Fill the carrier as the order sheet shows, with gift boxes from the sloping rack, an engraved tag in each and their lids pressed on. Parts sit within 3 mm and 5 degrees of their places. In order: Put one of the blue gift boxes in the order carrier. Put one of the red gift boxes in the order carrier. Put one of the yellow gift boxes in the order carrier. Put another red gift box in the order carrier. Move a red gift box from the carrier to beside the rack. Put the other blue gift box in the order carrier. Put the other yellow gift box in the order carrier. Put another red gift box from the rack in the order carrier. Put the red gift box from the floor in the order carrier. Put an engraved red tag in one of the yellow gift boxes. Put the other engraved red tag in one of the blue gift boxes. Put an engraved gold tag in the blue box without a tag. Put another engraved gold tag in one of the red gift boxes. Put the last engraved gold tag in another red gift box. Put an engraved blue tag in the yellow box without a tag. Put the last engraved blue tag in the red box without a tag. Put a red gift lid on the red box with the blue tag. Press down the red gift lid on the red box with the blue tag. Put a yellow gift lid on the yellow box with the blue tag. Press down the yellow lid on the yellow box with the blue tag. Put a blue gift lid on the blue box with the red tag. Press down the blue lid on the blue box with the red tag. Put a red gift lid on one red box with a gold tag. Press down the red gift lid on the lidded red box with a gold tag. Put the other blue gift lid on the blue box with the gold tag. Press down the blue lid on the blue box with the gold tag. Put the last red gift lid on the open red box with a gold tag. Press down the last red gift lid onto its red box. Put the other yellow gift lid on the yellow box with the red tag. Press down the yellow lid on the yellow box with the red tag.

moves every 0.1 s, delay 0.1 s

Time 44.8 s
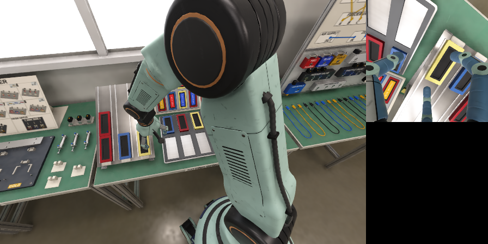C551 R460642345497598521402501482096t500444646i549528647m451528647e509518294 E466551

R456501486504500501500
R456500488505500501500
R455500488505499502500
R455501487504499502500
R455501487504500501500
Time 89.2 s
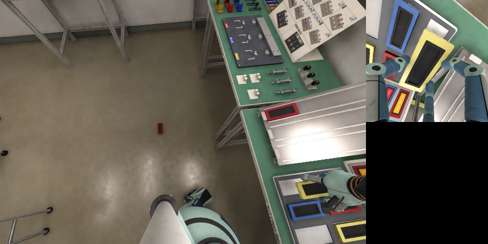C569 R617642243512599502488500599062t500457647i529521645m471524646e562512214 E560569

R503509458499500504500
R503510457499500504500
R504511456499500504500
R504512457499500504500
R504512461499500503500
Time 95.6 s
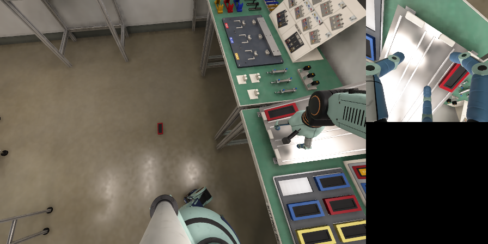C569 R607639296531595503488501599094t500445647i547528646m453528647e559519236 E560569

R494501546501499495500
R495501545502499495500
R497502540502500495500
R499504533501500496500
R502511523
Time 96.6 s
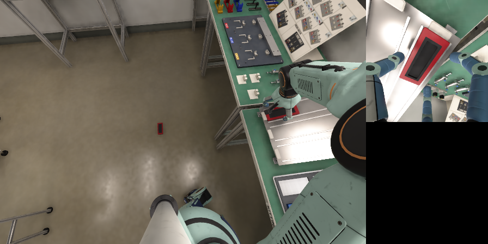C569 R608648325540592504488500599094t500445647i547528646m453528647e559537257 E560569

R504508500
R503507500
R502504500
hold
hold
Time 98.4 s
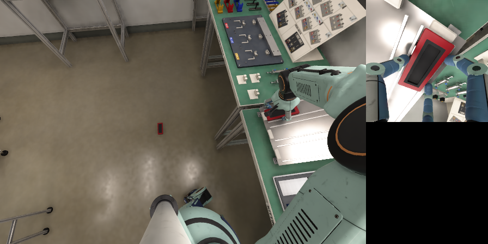C569 R610652325540592505488500599073t500455647i537523646m462526647e561540258 E560569

Rt500517497i488488497m513484496
Rt500518496i492487497m509483496
Rt500517497m507482497
Rt500516497i494486497m505481497
Rt500516497i496486498m501488499
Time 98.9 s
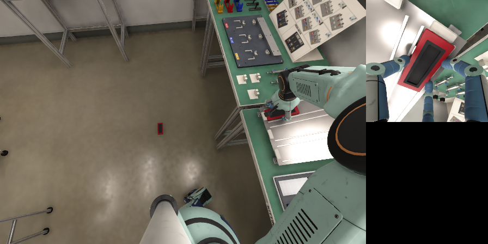C569 R610652325540592505488500599062t500456646i529522645m471521645e561540258 E560569

Rt500515497i498487498m499489499
Ri499487498
Ri499487498m499490499
Rt500517497i498486498m500489499
hold
Rt500518497i498485498m500488499
Rt500518496
R500500499i497486497m499488498
R499499499
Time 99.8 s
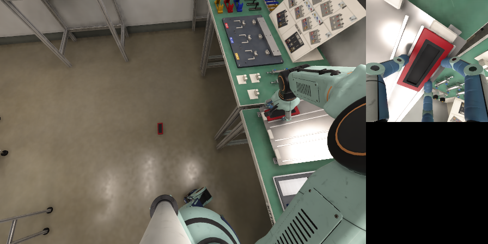C569 R610652325540592505488500599062t500455647i531520646m470520646e561540258 E560569

R498497499
R498496499
R498495499
R498495499
hold
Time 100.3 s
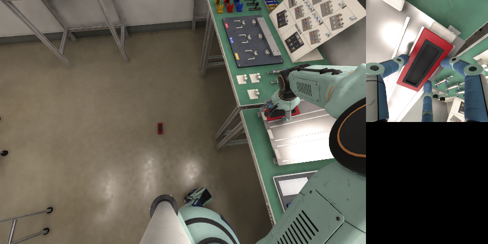C569 R609650324540592505488500599062t500454647i530519645m470519645e560539258 E560569

hold
R500499501
hold
hold
R500500500
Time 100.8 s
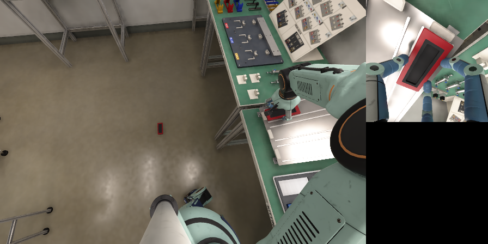C569 R609649324540592505488500599062t500454647i530519645m469519645e560538257 E560569

R499498500
R497495500
R495489500
R493483499
R492481495
R493482489499500501500
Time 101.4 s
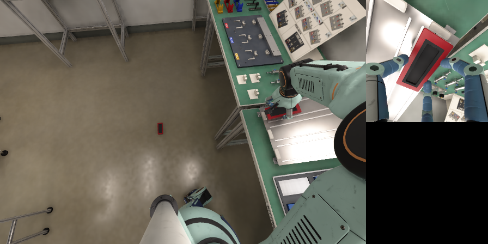C569 R606645324540591505488500599062t500454647i530519645m469519645e558535256 E560569

R497486480499500503500
R502493469499500505500
R506498462499500506500
R508500459499500506500
R508500458499500506500
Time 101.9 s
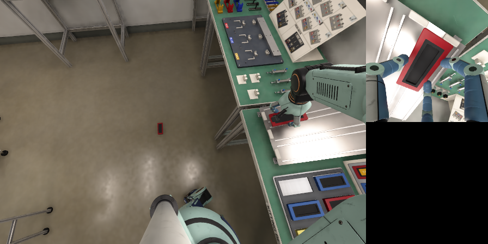C569 R606639311534594504488500599062t500454647i530519645m469519645e558526246 E560569

R507500457499500506500
R507499458499500506500
R506499458499500506500
R506500458499500505500
R506500459499501505500
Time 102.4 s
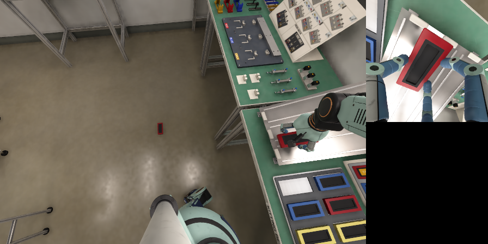C569 R609639288524597503487500599062t500454647i530519645m469519645e560518233 E560569

R507500458498501506500
R507499458498500506500
R506502458499500506500
R506507459499500507500
R506514463499500507500
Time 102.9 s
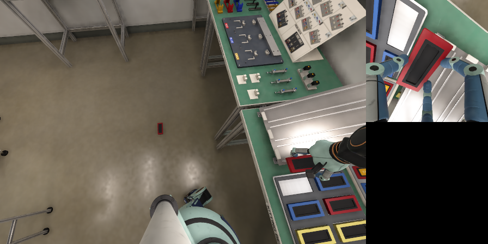C569 R612639265514599502488500599062t500454647i530519645m469519645e562514222 E560569

R505521467498500507500
R505525473498500507500
R504525480499500505500
R503523487499500503500
R501521493
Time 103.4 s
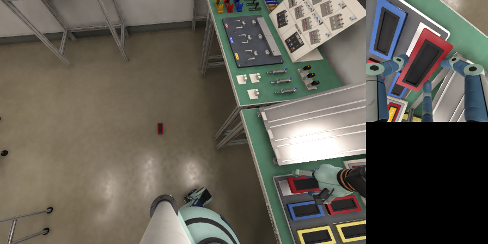C569 R615651248501600501488500599062t500454647i530519645m469519645e571518220 E560569

R501518497
R500513499
R500508499
hold
hold
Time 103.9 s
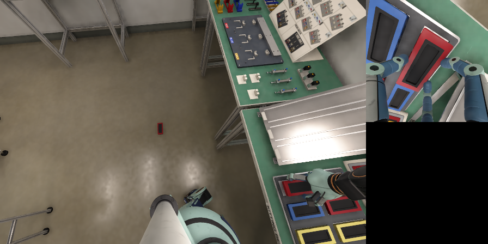C569 R615659246500600500488500599062t500454647i530519645m469519645e576522222 E560569

hold
R500503501
R500505501500499500500
R500506501
R500506500
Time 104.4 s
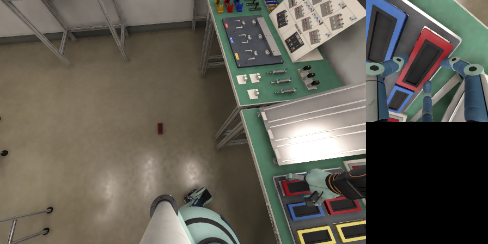C569 R615661246500600500487500599062t500454647i530519645m469519645e577523223 E560569

R500506500
R499505500
R499503500
hold
hold
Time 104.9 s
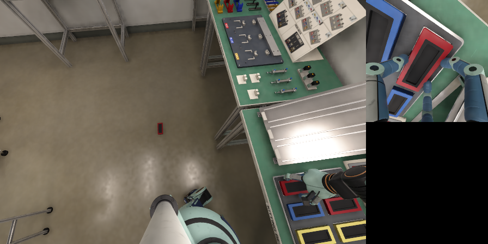C569 R615663246500600500487500599062t500454647i530519645m469519645e579525224 E560569

Rt500515497i496494499m500493500
Rt500505500i500497500m500497500
Rt500499500i501500500m499500500
Rt500497500i504501500m497501500
Rt500495500i505502500m495502500
Rt500488499i518508500m483509500
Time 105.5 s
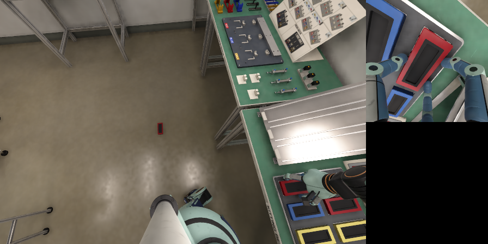C569 R615663246500600500487500599067t500451647i531521645m468520646e579525224 E560569

Ri516507501m485508501
Rt500497500i511505501m490505501
Rt500503500
Ri501500500m499500500
hold
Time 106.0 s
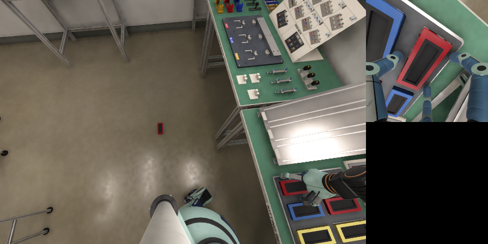C569 R615663246500600500487500599094t500443646i547528647m453528647e579525224 E560569

hold
R500496500
R500491500
R501486500
R501483499
R501481499
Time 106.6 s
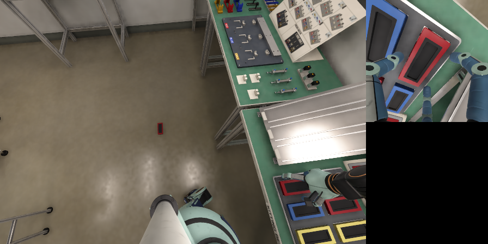C569 R615660246500600500487500599094t500444646i547528647m453528647e577523222 E560569

R500481499500499500500
R499477498500496500500
R498474496500491500500
R498471494500488500500
R498468493500486501500
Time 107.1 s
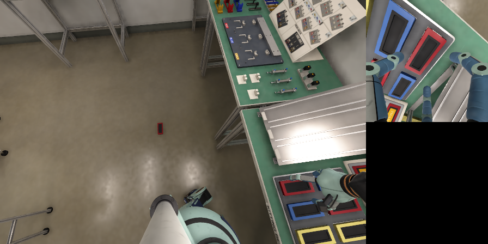C569 R615648245500600500480500598094t500444646i547528647m452528647e569516217 E560569

R498469494500487501500
R499473496500489500500
R499481497499492500500
R499489497499495500500
hold
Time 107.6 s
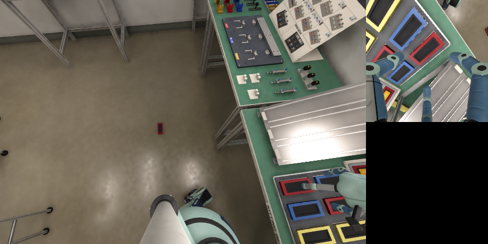C569 R614633242500600500459500591094t500444646i547528647m452528647e560510211 E560569

R500499500
hold
hold
E499500
E487499
E463495
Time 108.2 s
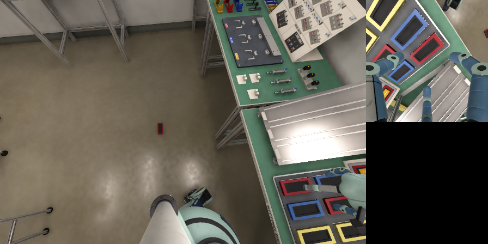C569 R614631242500600500457500590094t500444646i547528647m452528647e559509210 E560569

E432490
E401486
E375482
E356479
E344477
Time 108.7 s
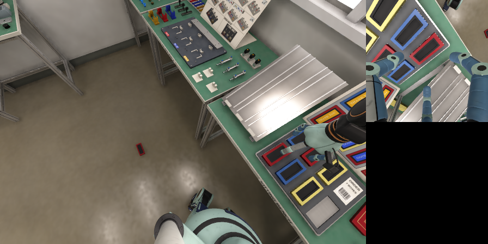C566 R603632284500600500427500568094t500444646i547528647m452528647e564510234 E538566

E340477
E347478
E362480
E384483
E413487
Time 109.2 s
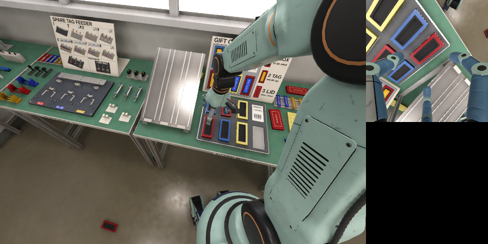C559 R524634345500600500401500485094t500444646i547528647m452528647e539512284 E486558

E446492
hold
hold
hold
hold
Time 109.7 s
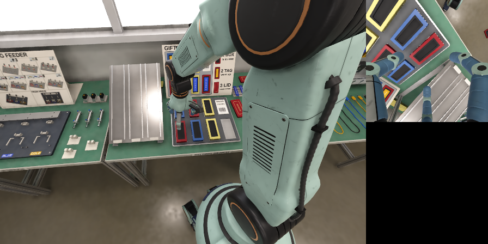C556 R496635347500600500408500461094t500444646i547528647m452528647e526513292 E472556

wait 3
B495500500
B484500500
B471500500
B460500499
B450500499
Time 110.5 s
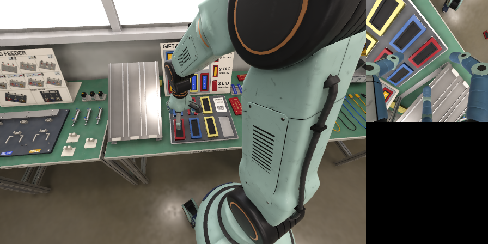C557 R496636347501600500408500461094t500444646i547528647m452528647e527513289 E472556

R501499499 B443500500
B439500500
B438500499
B438500499
B443500499
